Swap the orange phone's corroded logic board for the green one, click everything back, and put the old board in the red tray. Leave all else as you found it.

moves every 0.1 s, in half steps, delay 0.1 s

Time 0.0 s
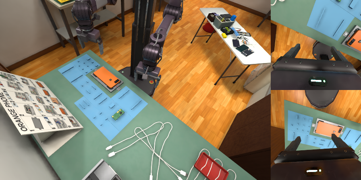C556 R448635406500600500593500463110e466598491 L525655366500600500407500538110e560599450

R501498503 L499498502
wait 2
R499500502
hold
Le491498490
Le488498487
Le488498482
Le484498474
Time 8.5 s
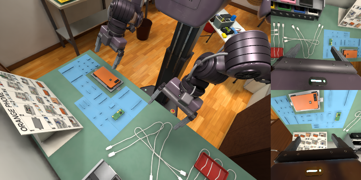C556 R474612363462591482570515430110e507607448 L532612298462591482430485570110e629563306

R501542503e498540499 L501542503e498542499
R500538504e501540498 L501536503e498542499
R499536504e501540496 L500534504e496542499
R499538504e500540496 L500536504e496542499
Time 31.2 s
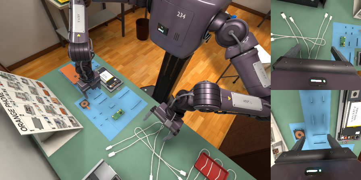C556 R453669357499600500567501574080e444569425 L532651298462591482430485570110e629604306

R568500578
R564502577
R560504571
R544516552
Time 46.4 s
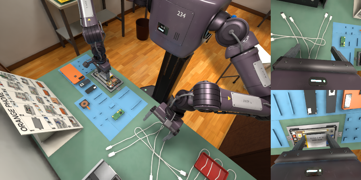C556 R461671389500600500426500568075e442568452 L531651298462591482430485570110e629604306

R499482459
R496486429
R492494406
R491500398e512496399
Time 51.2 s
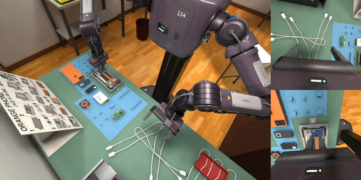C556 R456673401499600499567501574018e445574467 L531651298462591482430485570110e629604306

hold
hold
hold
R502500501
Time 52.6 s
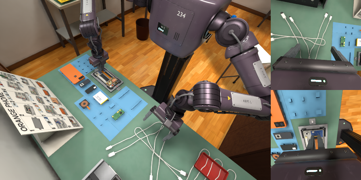C556 R456672401499600499568501574011e445575469 L531651298462591482430485570110e629604306

hold
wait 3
R502500501
R503500499
hold
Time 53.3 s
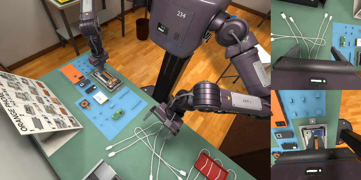C556 R456671401499600499568501574011e445574469 L531651298462591482430485570110e629604306

hold
hold
R486490507
R466484515
R441486524
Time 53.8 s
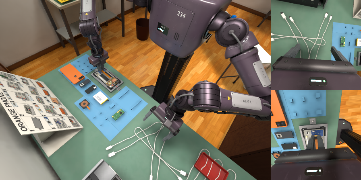C556 R455670401499600499568501574011e446574469 L531651298462591482430485570110e629604306

R421494531
R411498534
R409500535
R409500535
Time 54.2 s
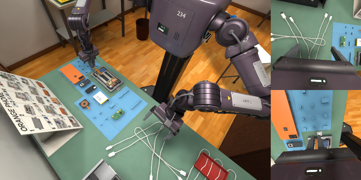C556 R439669407500600499568501574011e448574476 L531651298462591482430485570110e629604306

R411504536502502501500e498494499
R420514533e492494488
R434522526
R459522516
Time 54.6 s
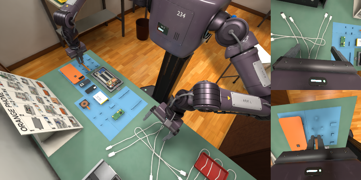C556 R419671415500600500568500573011e449573477 L531651298462591482430485570110e629604306

R484516509499500502500
R497508503
hold
hold
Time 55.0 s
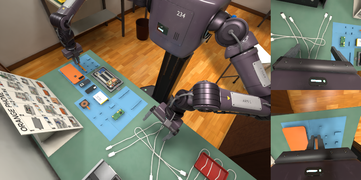C556 R413675417500600500568500573011e448574475 L531651298462591482430485570110e629604306

hold
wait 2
R504496500
hold
hold
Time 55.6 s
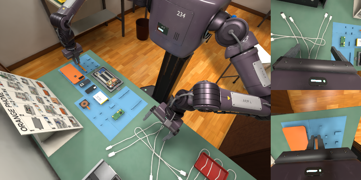C556 R413674417500600500568500573011e448574475 L531651298462591482430485570110e629604306

hold
R502506501
R502512501
R502512501
R502508501500500500515
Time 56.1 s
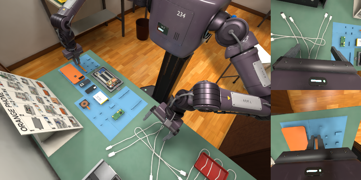C556 R413676417500600500568500573011e448574475 L531651298462591482430485570110e629604306

R504502501500500500507
hold
hold
hold
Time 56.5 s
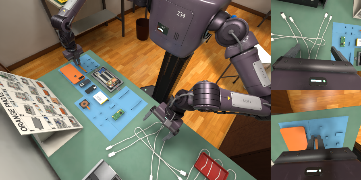C556 R413677417500600500568500573015e448575474 L531651298462591482430485570110e629604306

hold
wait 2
R502486501
R505472498500500500494
R520460487
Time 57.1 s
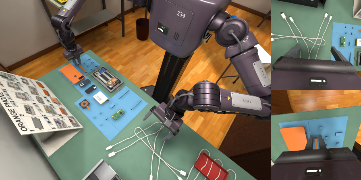C556 R413676417500600500568500573018e448575475 L531651298462591482430485570110e629604306

R538458474
R563472460500500500504
R581488446
R589498443e487496467
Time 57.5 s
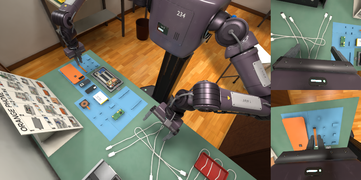C556 R421669411500600500568501573012e448573475 L531651298462591482430485570110e629604306

R590500441500498500500e485494455
R588498440
R587498442
R587500444
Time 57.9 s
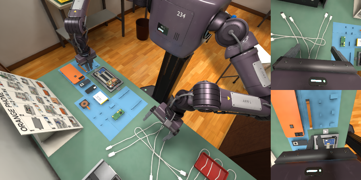C556 R440669398499600500568501574012e445573467 L531651298462591482430485570110e629604306

R581504448
R558516463
R534526479
R516526493
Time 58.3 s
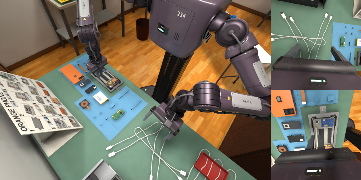C556 R457670387499600500568501574012e442575454 L532651298462591482430485570110e629604306

R504520501
R501510503
Re498492493
hold
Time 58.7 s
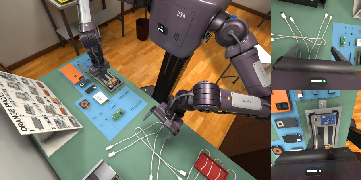C556 R459675386500600500568500573012e442577451 L531651298462591482430485570110e629604306

R499498502500500500488
hold
hold
hold
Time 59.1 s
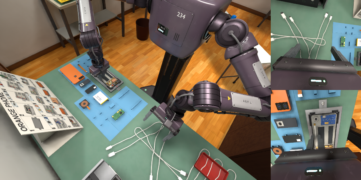C556 R459675386500600500568500574012e442575451 L531651298462591482430485570110e629605306

hold
hold
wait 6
R501498503
R502498505
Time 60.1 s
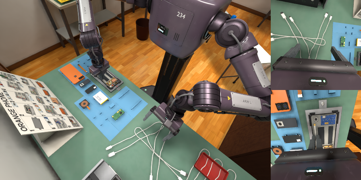C556 R459675386500600500568500574003e442575451 L531651298462591482430485570110e629605306

R504492506
R504486506
R501482503
R502484501
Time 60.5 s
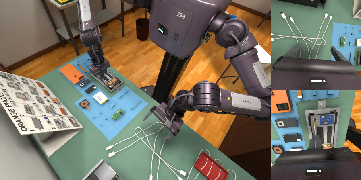C556 R459673386500600500568500573003e442575452 L531651298462591482430485570110e629605306

R502490501
hold
hold
R489490513
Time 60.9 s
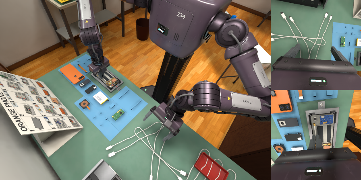C556 R459671386500600500568500573003e442574452 L531651298462591482430485570110e629605306

R474482528
R455484549
R438492564
R431498572
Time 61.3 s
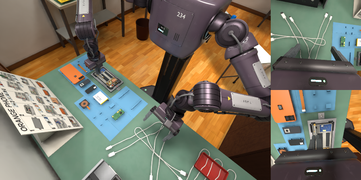C556 R451669394500600500568500574003e443573460 L532651298462591482430485570110e629605306

R428500573
R429502571e521496556
R430506569
R436516563
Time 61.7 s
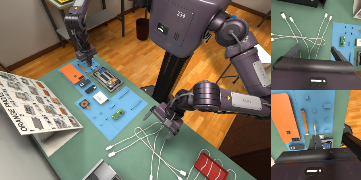C556 R435669410500600500568500574003e448573476 L531651298462591482430485570110e629604306

R448528555
R467526534
R488518515
R499506504
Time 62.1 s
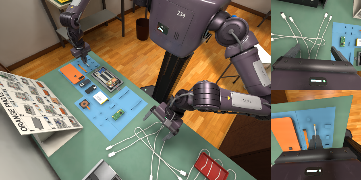C556 R425675419500600500568500573003e451575482 L531651298462591482430485570110e629604306

R502500501
hold
hold
R502506501
R502512501
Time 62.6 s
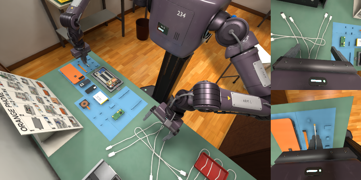C556 R425675420500600500568500574003e451575482 L531651298462591482430485570110e629604306

R502512501
R503506499500500500514
R503502499500500500509
R502500501
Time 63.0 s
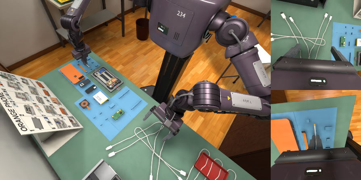C556 R425678420500600500568500574003e451575481 L531651298462591482430485570110e629604306

hold
hold
hold
hold
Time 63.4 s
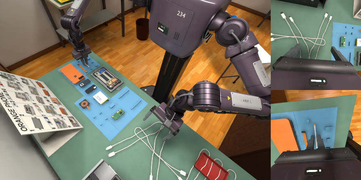C556 R425678420500600500568500574012e451575481 L531651298462591482430485570110e629604306

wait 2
R502484501
R505470498500500500488
R520460488
R538456474
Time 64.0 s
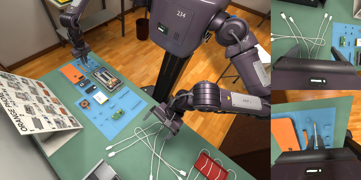C556 R426674419500600500568500573012e451575482 L531651298462591482430485570110e629604306

R560468457
R580486444500500500500
R586498439e474494451
R586500439e472494440
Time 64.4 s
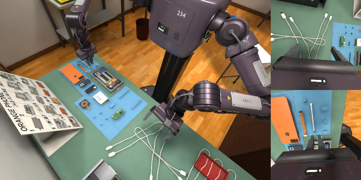C556 R440669409500600500568500573012e449574478 L531651298462591482430485570110e629604306

R586498439e473498431
R588498440e474502423
R583500442e481502417
R577504447e486504415
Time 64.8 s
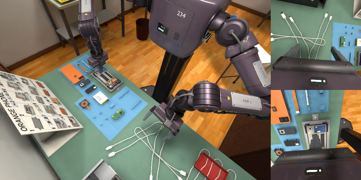C556 R459669395500600500568500573000e444573464 L531651298462591482430485570110e629604306

R556514462
R532526478
R514526493
R504520500
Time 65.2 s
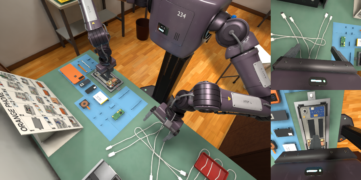C556 R469673387500600500568500573000e442575450 L532651298462591482430485570110e629604306

R501510503
hold
hold
R500502500
R502504501
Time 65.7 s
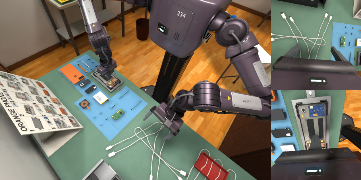C556 R469675387500600500568500574000e442577449 L531651298462591482430485570110e629604306

R505502498
R511500494
R512500492
R511500494
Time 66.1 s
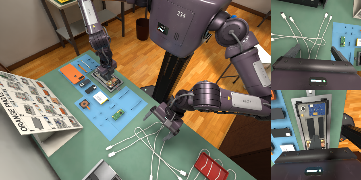C556 R470675386500600500568500573000e442577448 L531651298462591482430485570110e629604306

R511498494
R509496493
R509494493
R509492495
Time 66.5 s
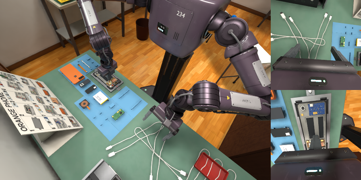C556 R470675386499600501568500573000e442577446 L531651298462591482430485570110e629604306

R504492500
R499492502
R499494504
hold
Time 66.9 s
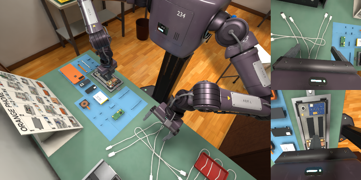C556 R470674386500600500568500573000e442577448 L531651298462591482430485570110e629604306

hold
hold
hold
hold
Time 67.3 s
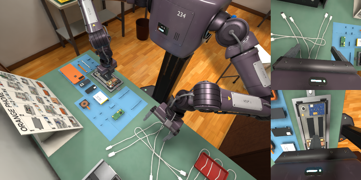C556 R470674386500600500568500574000e442577448 L532651298462591482430485570110e629604306

hold
R499500502
hold
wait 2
R504494501500500500540
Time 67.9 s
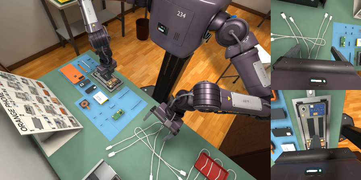C556 R469674387500600500568500574000e442577449 L531651298462591482430485570110e629604306

R506492496500500500540
R511492489500500500540
R517494485500500500540
R520498482500500500540
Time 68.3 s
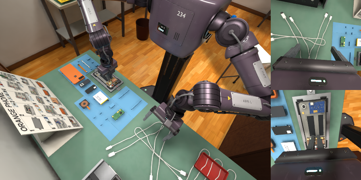C556 R471673385500600500568500573015e442576447 L531651298462591482430485570110e629604306

R517500483500500500540
R513500490500500500540
R505500498500500500527
R501504503
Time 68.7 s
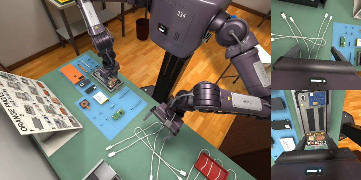C556 R474673381500600500568500574072e442577442 L531651298462591482430485570110e629604306

R499510502
R499512502
R501508503
hold
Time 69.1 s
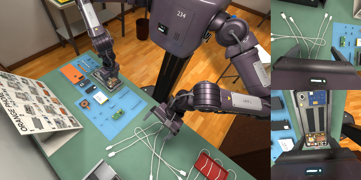C556 R474675382500600500568500573078e442578441 L531651298462591482430485570110e629604306

hold
R501502503500498500482
hold
hold
hold
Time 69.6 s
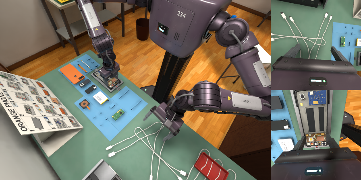C556 R474675382500600500567500574070e442578441 L532651298462591482430485570110e629604306

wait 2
R499498502
R499496502
R501490503e498488499
R501486503
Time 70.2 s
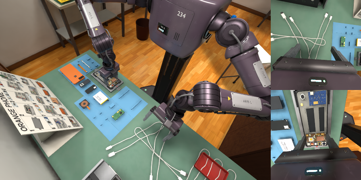C556 R474675382500600500567500574069e442578441 L531651298462591482430485570110e629604306

R501484503
R501484503
R500488500
R500496500
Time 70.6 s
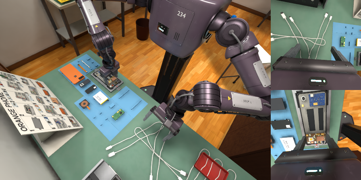C556 R474671382500600500567500574069e442576442 L531651298462591482430485570110e629604306

hold
hold
R512490492
R525482480
R543486463e508480436 Le496502499
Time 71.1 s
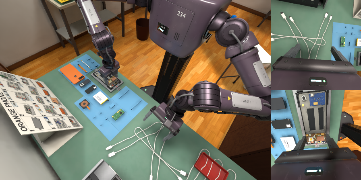C556 R475671381500600500567500574069e442575441 L531651298462591482430485570110e629604306

R557492447e513482413
R563496439e524492406
R567500438
R569506439
